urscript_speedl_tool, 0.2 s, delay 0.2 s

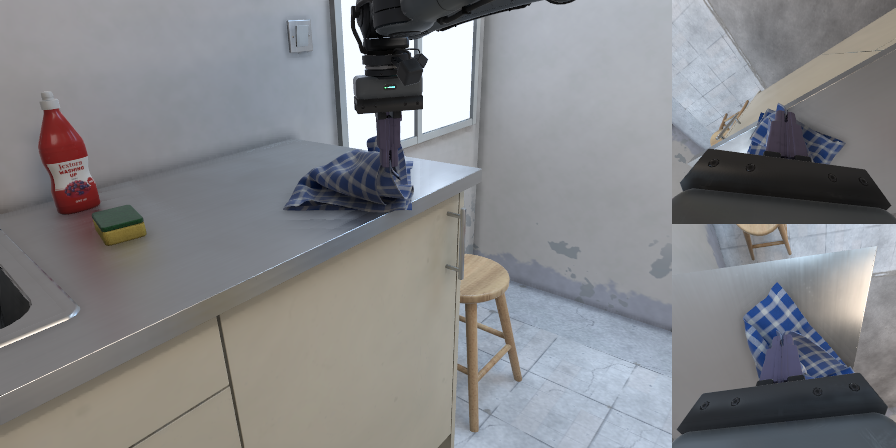R 107 204 1008, 0 100 0, 76 -1 -65, 3. L 69 187 713, 0 100 0, -100 0 -6, 2. Base. Camera 1203, -2 38 93, 100 7 0

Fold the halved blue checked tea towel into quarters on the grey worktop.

speedl(in_tool([0.032, -0.026, -0.005, 0.01, 0.00, -0.70]), a=5) # right
rq_move(241) # right
speedl(in_tool([0.074, -0.044, 0.008, 0.00, 0.00, 0.00]), a=5) # left
rq_move(255) # left
set_base([0.000, 0.000, 0.00])
